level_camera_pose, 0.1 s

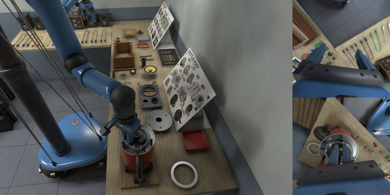R -71 620 401, 0 100 0, -82 0 57, 13. L -440 570 1438, 0 100 0, -80 0 60, 94. Base. Camera 841, 0 70 71, 100 0 0
R482655350500600500418500557013 L390642609500600500420500560094 B500500500

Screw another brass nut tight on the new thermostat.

R482656350
